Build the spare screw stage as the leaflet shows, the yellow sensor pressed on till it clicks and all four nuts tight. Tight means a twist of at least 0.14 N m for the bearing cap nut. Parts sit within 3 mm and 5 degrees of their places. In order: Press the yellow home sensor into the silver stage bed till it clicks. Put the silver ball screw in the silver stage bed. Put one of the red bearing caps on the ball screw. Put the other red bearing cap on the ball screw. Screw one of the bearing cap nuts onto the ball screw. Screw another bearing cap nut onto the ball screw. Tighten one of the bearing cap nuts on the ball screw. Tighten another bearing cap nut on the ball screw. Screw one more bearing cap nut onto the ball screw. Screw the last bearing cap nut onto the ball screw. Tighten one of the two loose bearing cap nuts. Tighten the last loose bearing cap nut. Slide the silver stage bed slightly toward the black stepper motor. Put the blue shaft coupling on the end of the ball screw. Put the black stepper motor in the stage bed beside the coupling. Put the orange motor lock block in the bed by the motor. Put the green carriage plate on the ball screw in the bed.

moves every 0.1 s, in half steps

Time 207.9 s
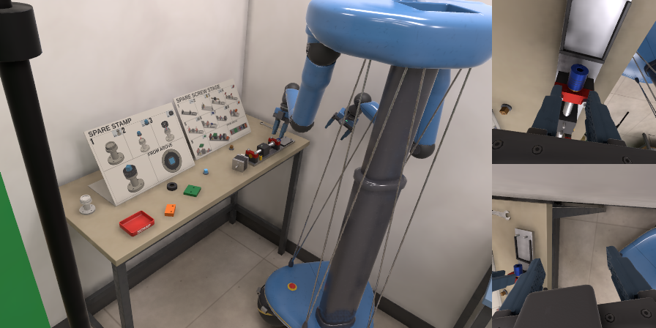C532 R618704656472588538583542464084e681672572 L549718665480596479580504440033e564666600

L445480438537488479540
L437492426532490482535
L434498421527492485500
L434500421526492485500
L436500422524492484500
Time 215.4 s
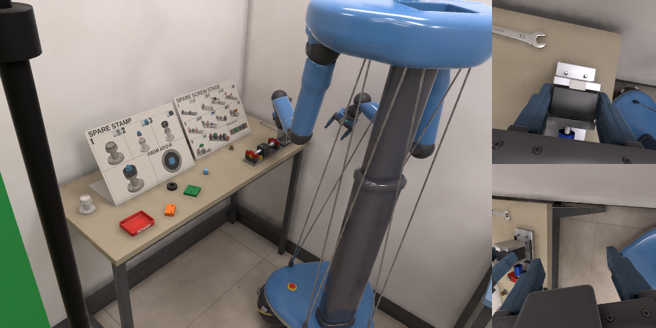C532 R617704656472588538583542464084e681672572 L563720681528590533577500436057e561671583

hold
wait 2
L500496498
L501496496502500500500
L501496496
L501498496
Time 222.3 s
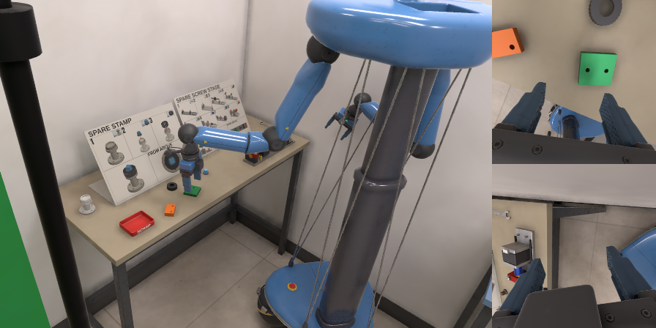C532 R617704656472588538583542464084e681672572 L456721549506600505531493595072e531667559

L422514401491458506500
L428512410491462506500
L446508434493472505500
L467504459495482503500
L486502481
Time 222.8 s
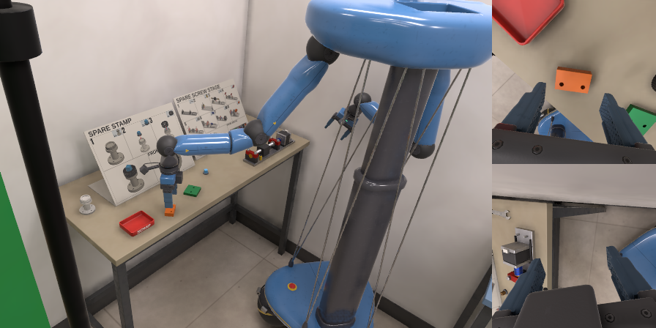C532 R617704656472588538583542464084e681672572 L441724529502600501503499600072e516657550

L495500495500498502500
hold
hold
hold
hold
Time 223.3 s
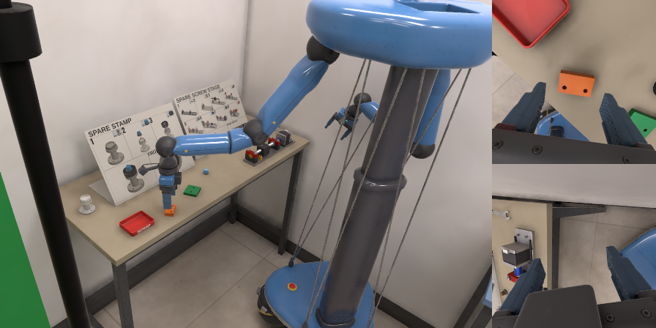C532 R617704656472588538583542464084e681672572 L439724528501600501500499600072e515657550

hold
L500502500
hold
hold
hold
L500504500
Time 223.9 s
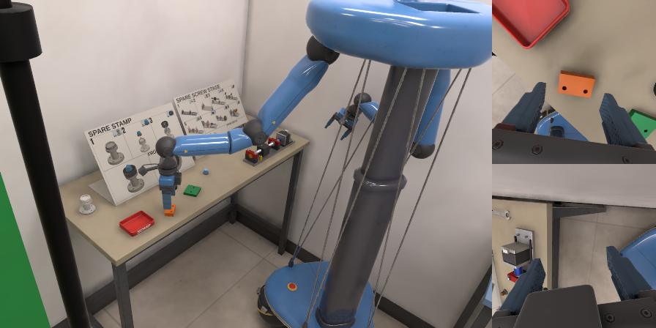C532 R617704656472588538583542464084e681672572 L439724528501600501501499600072e515657550

L502512502
L503524505498498502500
L503534505
L504534503
L500532500
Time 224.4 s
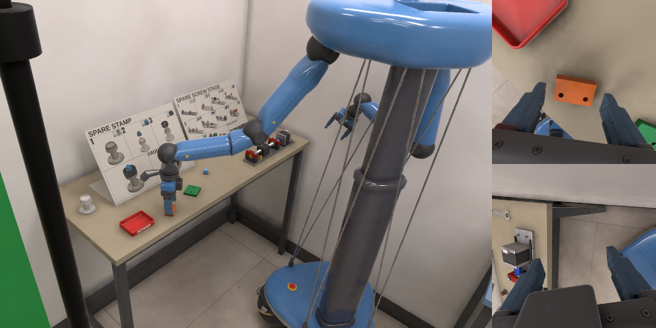C532 R617704656472588538583542464084e681672572 L440731529500600500500500600072e515657550

L500524500
L500514500
L500506500
hold
hold
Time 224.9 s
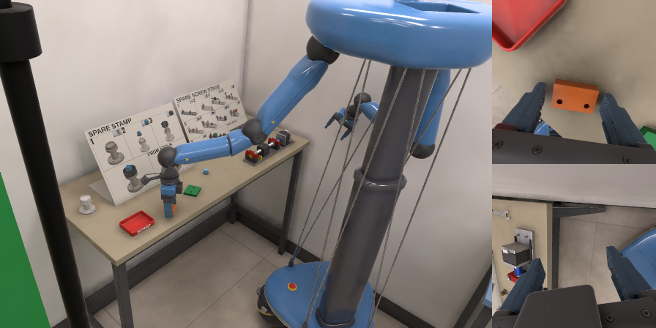C532 R617704656472588538583542464084e681672572 L440735529500600500500500600072e514656550

L500498500500500502460
L500500500500500500460
L500500500500500500460
L500500500500500500460
L500500500500500500460
L500500500500500500490
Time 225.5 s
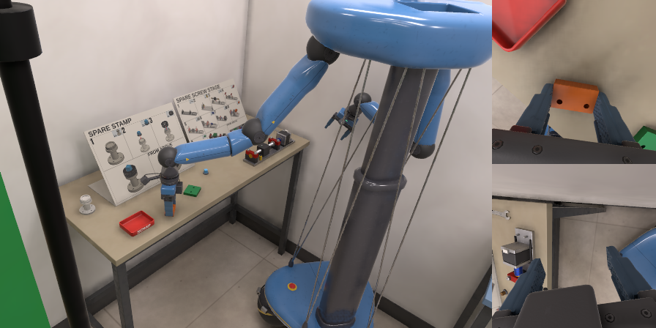C532 R617704656472588538583542464084e681672572 L440735529500600500500500600053e514656550

L500500500500500500490
L500500500500500500490
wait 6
L500486500
L502470502500502500500
L512450513500512500500
L525438529500528500500
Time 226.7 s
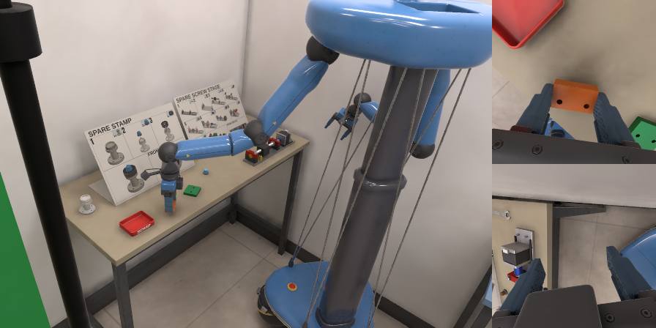C532 R617704656472588538583542464084e681672572 L441729530500600499504501600053e517659551

L547452558500556500500
L569476585500582498500
L580488600500594498500
L580488602500596498500
L580490600500596498500
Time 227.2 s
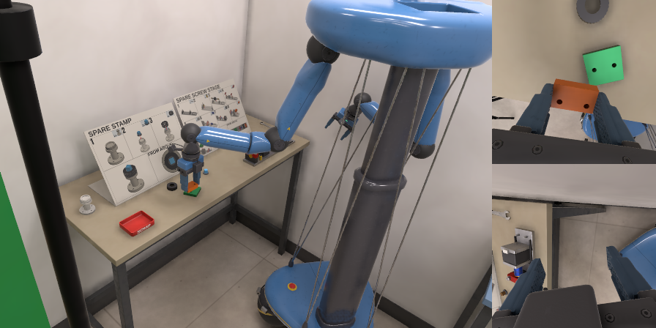C532 R617704656472588538583542463084e681672572 L456721549499600499563501578053e538669561

L580490598503596496500
L580490600503598496500
L578488599500596498500
L580488600500596498500
L580490600502598498500
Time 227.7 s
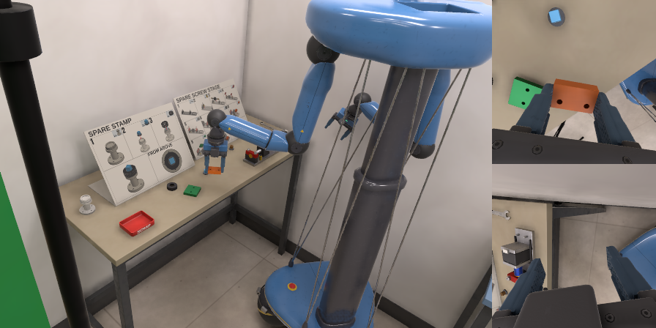C532 R617704656472588538583542464084e681672572 L480717579500600499599500489053e558673566

L580490600502596498500
L580488600500596498500
L580488600500598498500
L580490600502596498500
L578490599502596498500
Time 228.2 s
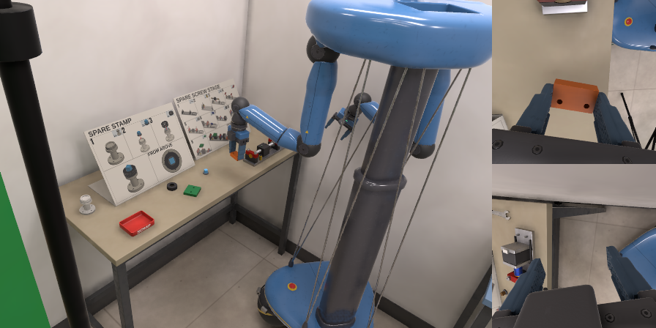C532 R617704656472588538583542464084e681672572 L502714606500600499552499415053e567673563

L578488599502598498500
L580488600500598498500
L580488600500596498500
L579488602501596496500
L580488602503596496500
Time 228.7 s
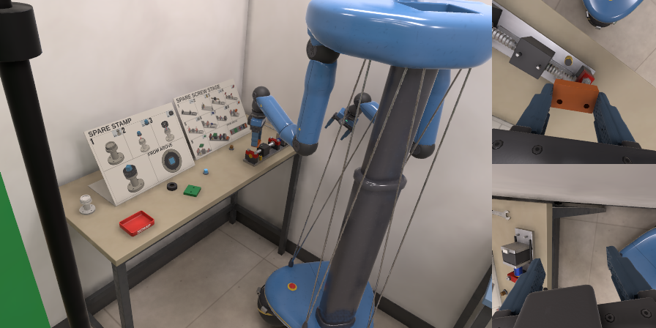C532 R617704656472588538583542464084e681672572 L524711632500600499464499407053e564673567

L580488600502596498500
L580488600500596498500
L579488602500598498500
L578488601502596498500
L578488599502596500500
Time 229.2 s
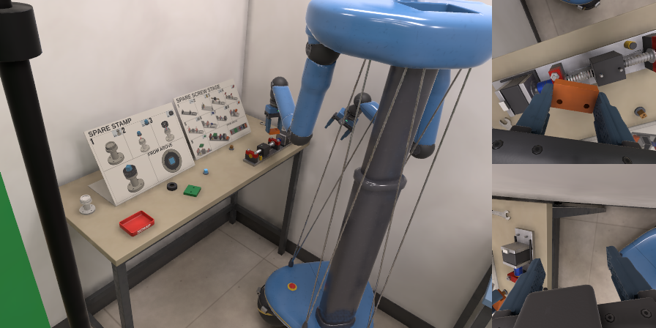C532 R617704656472588538583542464084e681672572 L546708659500600499404500471053e561671584

L578488597500594500500
L573492592500588498500
L567498585500580498500
L557510573502568498500
L545524558502556500500
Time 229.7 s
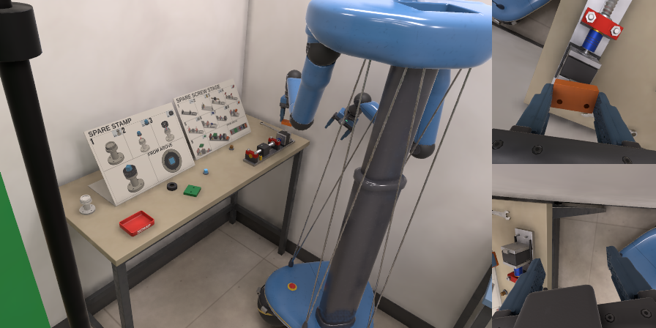C532 R617704656472588538583542463084e681672572 L564707682500600499412500547053e565664604

L531536539502538500500
L518544522502522498500
L508546510502510498500
L503546505
L500544500
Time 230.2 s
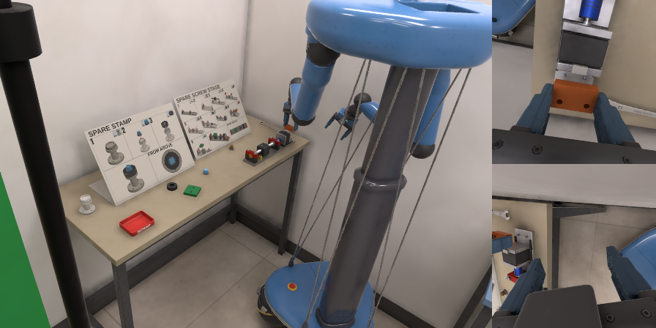C532 R617704656472588538583542464084e681672572 L569719688500600500423500564053e567662608

L500542500500500500500
L500532500
L500518500
L500508500
hold
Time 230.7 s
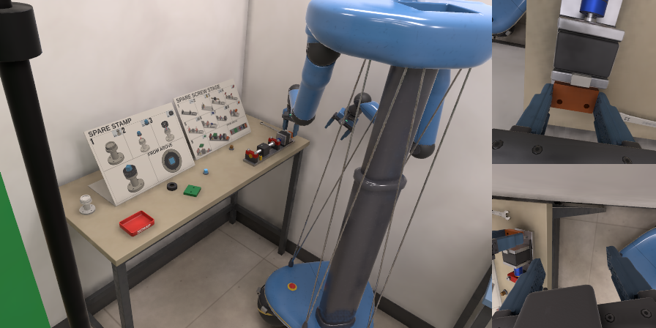C532 R617704656472588538583542464084e681672572 L569727688500600500423500564053e567662609

hold
hold
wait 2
L499500496
L495500493
L493500493
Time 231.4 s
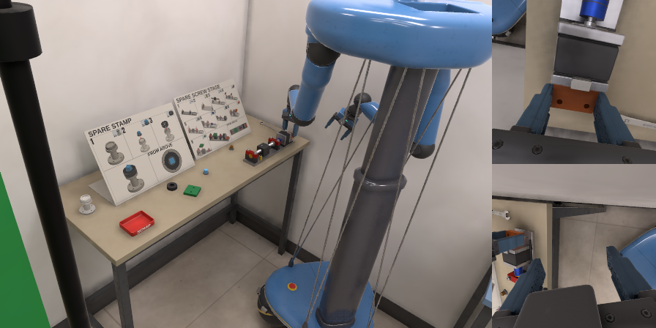C532 R617704656472588538583542464084e681672572 L569727688500600500423500564053e566662608

L495500493
L495502493
L495502493
L497504495
L498508498
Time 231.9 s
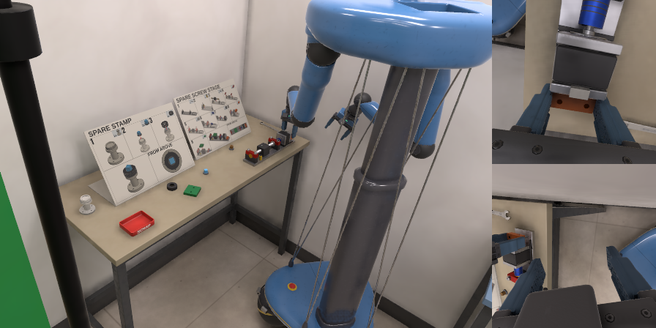C532 R617704656472588538583542464084e681672572 L568728686500600500423500564053e566663606

L500510498
L500510498
L500510500
L500512498
L500512498
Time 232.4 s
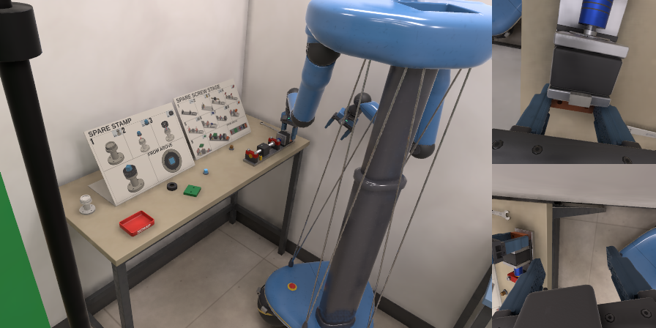C532 R617704656472588538583542464084e681672572 L568731686500600501423500564053e566663606

L500510498
L500510498
L500508498
L500508498
hold
L500500500
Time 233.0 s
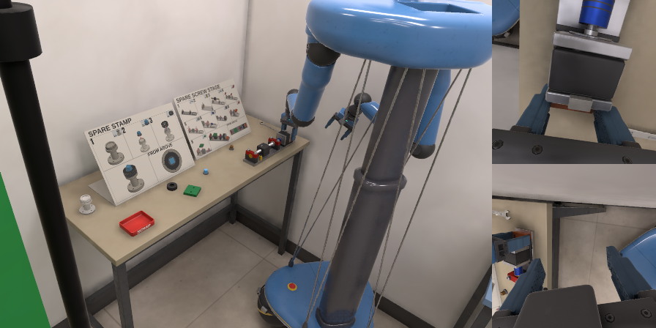C532 R617704656472588538583542464084e681671572 L568732686500600500423500564053e566663607

hold
hold
hold
hold
hold
